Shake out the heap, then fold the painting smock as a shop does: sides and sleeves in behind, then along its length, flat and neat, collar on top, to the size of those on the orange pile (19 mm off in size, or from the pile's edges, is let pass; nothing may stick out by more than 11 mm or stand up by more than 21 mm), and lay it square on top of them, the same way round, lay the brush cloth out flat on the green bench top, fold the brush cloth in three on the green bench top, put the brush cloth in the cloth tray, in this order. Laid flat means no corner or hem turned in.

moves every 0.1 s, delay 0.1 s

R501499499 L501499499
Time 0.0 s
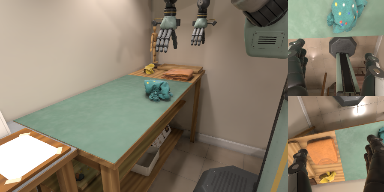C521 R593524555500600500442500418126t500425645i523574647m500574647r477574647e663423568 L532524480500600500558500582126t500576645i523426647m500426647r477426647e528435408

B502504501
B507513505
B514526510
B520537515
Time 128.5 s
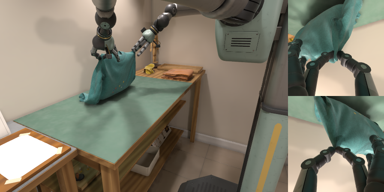C521 R488534531429570493510501401000t500489646i523578645m500506648r477578645e605471570 L451533463472570566408500460000t500510645i523422645m500495647r477423646e487472343

R522522488500500498500 L522521489498499499500
R522521488500500498500e505505501 L522521488498499499500
R522522488500500498500 L523523488498499499500
R521521488500500498500 L522522488498499499500
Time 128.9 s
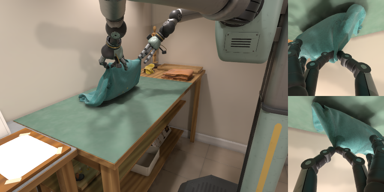C521 R498544525431572493510500401000t500489646i523578645m500506648r477578645e609474571 L460544458472572563409500459000t500510645i523422645m500495647r477423646e488476340

R522522488500500497500 L522521489498499499500e502504496
R521521488 L523521489498499499500
R521521487501500498500 L522521489498499500500
R522522486501500498500 L522523488498499499500
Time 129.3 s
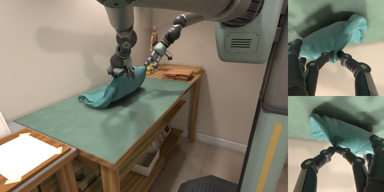C521 R507554520433574493510500401000t500489646i523578645m500506648r477578645e611478572 L470553454472575560410500457000t500510645i523422645m500495647r477423645e489479337

R522522487500500498500 L522522487498499499500
R521521488500499497500 L522521488498499499500
R520519489501498496500 L521519489497501499500
R518517489501498496500e495503499 L518517490495503498500
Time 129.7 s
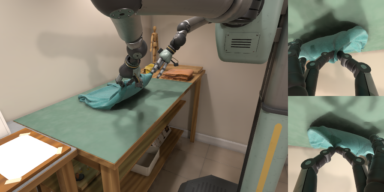C521 R515562515436576493511500401000t500489646i523578645m500506648r477578645e612483572 L478562449472576558410500456000t500510645i523422645m500495647r477423646e491484335

R517515491501497495500 L517516490495503498500
R518515491501497494500 L518516490495503498500
R518516491501497494500 L518515490495503498500
R518517491501497494500 L518515490495503498500e496500505
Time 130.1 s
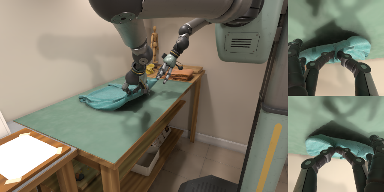C521 R523571510443582492515501401000t500489646i523578645m500506648r477578645e610484572 L487571444477582553408500460000t500510645i523422645m500495647r477423645e491486335

R517517492501497495500 L517516490495503498500
R517517492501497495500 L516516491495503498500
R517517491501497494500 L517516491494503497500
R516515492501497495500 L516514491495503498500
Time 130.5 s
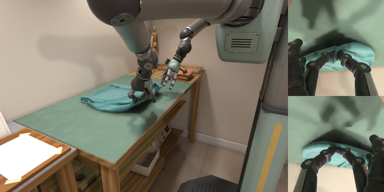C521 R531579507450586491520501402000t500489646i523578645m500506648r477578645e608487572 L494578440482586547407500465000t500510645i523422645m500495647r477423645e489487337

R510509495500498497500 L510508494497502499500
hold
hold
hold
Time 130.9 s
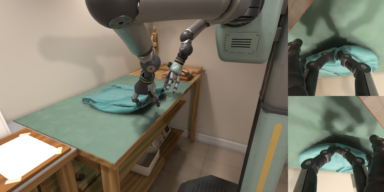C521 R534582505454588490522500403000t500489646i523578645m500506648r477578645e606489571 L497582438484588544406500467000t500510645i523422645m500495647r477423645e488488339

hold
hold
R500499500 L500499500
hold
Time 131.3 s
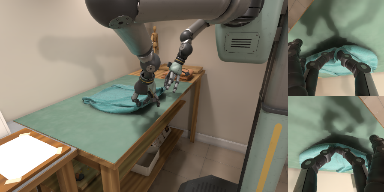C521 R534582505454588490522500403000t500489646i523578645m500506648r477578645e606489571 L497581438484588544406500467000t500510645i523422645m500495647r477423646e488488339

hold
hold
hold
hold
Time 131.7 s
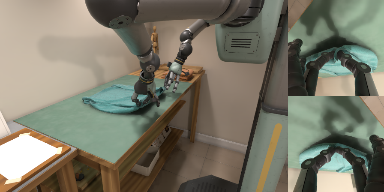C521 R534582505454588490522500403000t500489646i523578645m500506648r477578645e606489571 L497581438484588544406500467000t500510645i523422645m500495647r477423646e488488339

hold
hold
hold
hold
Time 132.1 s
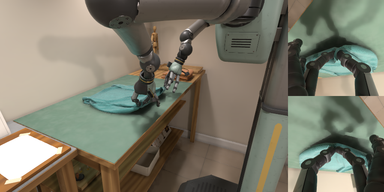C521 R534582505454588490522500403000t500489646i523578645m500506648r477578645e606489571 L497581438484588544406500467000t500510645i523422645m500495647r477423646e488488339

hold
R506503497502496497500e491496499 L506503496497504499500
R512507494503491494500 L512507493494509499500
R513508494503490493500 L513508493493510499500
R514508493502491493500 L513508493492509498500
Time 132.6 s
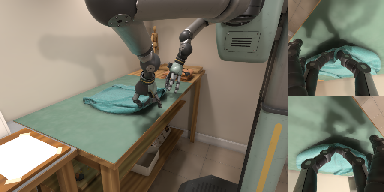C521 R536584504458590489529501404000t500489646i523578645m500506648r477578645e603487571 L499583436488590541404499473000t500510645i523422645m500495647r477423645e487487341

R514507493502490493500 L513507493492509498500
R513508494503491493500 L512507493493509498500
R508510496502494495500 L509510496496506499500
R503511498 L504512498
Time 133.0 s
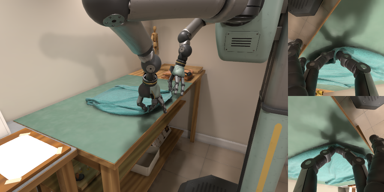C521 R541587501469594487541501409000t500489646i523578645m500506648r477578645e598487569 L504586434495594533401500485000t500509645i523422645m500494647r477423646e484487346

R500496500500501501500 L500499500500500500500
R500490500
hold
hold
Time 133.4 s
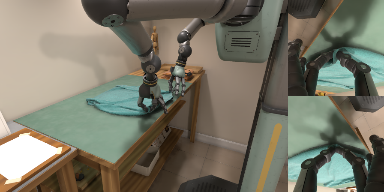C521 R542588501471595487543501410000t500489646i523578645m500506648r477578645e597487569 L505587433496595531401500488000t500509645i523422645m500494647r477423645e484487347

hold
hold
L500499499
hold
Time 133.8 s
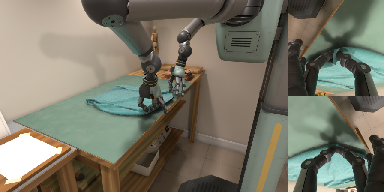C521 R542588501471595487543501410000t500489646i523578645m500506648r477578645e597488569 L505587433496595531401500488000t500508644i523422645m500494647r477423646e484487347

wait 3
Rt500526485i500503499m500461471r500503499 Lt500478486i500497498m500537473r500497498
Rt500505494i500512493m500487489r500512494 Lt500498496i500487493m500512490r500486493
Rt500483499i500518490m500518498r500518489 Lt500520501i500483490m500483499r500482490
Rt500476500i500514492m500527499r500515491 Lt500526501i500483489m500473499r500483489
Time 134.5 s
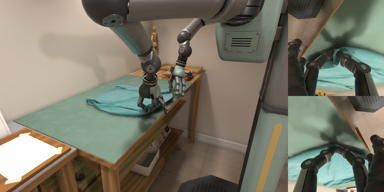C521 R542588501471595487543501410000t500489645i523581644m500506648r477581643e597488569 L505587433496595531401500488000t500509644i523419643m500494647r477419644e484487347

Rt500473501i500513491m500532500r500513491 Lt500529501i500487491m500469500r500490492
Rt500484500i500508493m500518500r500509493 Lt500516500i500490492m500482500r500492493
Rt500493500m500506500r500506495 Lt500507500i500494495m500494500r500493494
Rt500499500i500504497 Lt500501500
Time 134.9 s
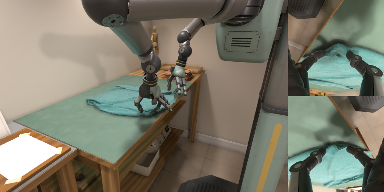C521 R542588501471595487543501410050t500466645i523599632m500533646r477599632e597487569 L505587433496595531401500488050t500534645i523400632m500466646r477402633e484487347

Ri500503498 Lt500499500r500498498
Ri500504496 Lt500495499i500502502m500507499r500502502
Ri500502498 Lt500491499i500506505m500512498r500506505
Ri500502498 Lt500500501i500500499m500500501r500499500
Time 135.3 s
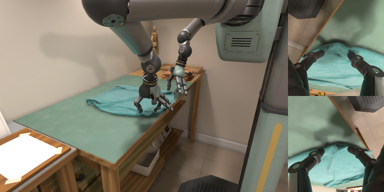C521 R542588501471595487543501410051t500465645i523601631m500533647r477603629e597487569 L505587433496595531401500488049t500535645i523398629m500467646r477398629e484487347

Ri500502498 Lt500503501i500498498
Ri500503497 Lm500493501
hold
hold
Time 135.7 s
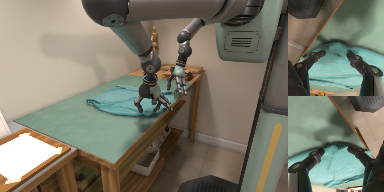C521 R542588501471595487543501410051t500465645i523600632m500533647r477603629e597487569 L505587433496595531401500488047t500534645i523398629m500469647r477398630e484487347

hold
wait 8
R501492501502495496500 L500492499496505500500
R502484502505490492500 L500484498492510500500
R502481503506488491500 L498481497490512501500
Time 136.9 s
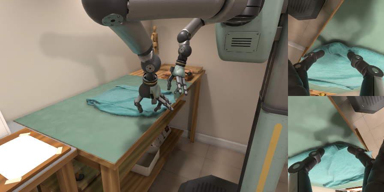C521 R543587501473596487546501411051t500465645i523600632m500533647r477603629e596486569 L505586433497596529400500491050t500535645i523397629m500467646r477398629e484486348

R503481503505488491500 L499481497489512501500
R503481502505489491500 L499482497489512500500
R502481503506489491500e478477489 L497481497490511500500
R497478511505490494500 L488478497493509501500
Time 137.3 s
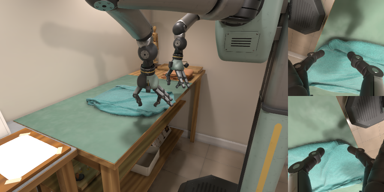C521 R544579503488599492561501421051t500465645i523600632m500533647r477603629e587477565 L504578431501599514400499510050t500535645i523397629m500467646r477398629e480477358

R492475520504492496500 L479475496495508501500
R490473524503493497500 L476474496496508501500
R489473525503492497500 L475473496496508501500e504480498
R489473525503492498500 L474473495496507502500
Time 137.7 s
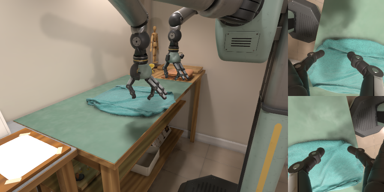C521 R541568510496600497571500430051t500465645i523600632m500533647r477603629e587468564 L496568429501600506403499523050t500535645i523397629m500467646r477398629e481470359

R489473524503493498500e504479496 L473473495496507502500e505477501
R490474524503493497500e501472492 L474473495496508501500e506474504
R490473525504492498500 L474473495496508501500
R491473524504492498500e502476492 L476474495496507502500e507475506
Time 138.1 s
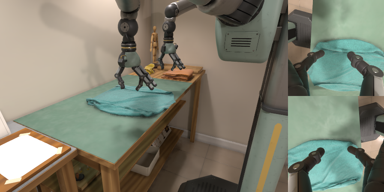C521 R536557522500600501579500439051t500465645i523600632m500533647r477603629e589458562 L484556427499600500406499534050t500535645i523397629m500467646r477398629e484459359

R491473524503493497500e500471488 L475473495496507502500e508473509
R490473525503493498500 L474472496496507502500
R490474524503493498500 L476475496497507501500e506481509
R495484515 L486485498498504501500
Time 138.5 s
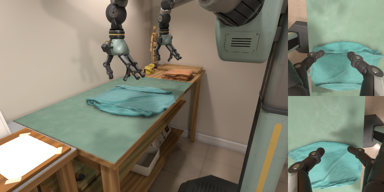C521 R531545533503600506586500449051t500465645i523600632m500533647r477603629e591447559 L472544425497600494410500545050t500535645i523397629m500467646r477398629e487449361

L496494499
R501499500501500500500
hold
L501500499
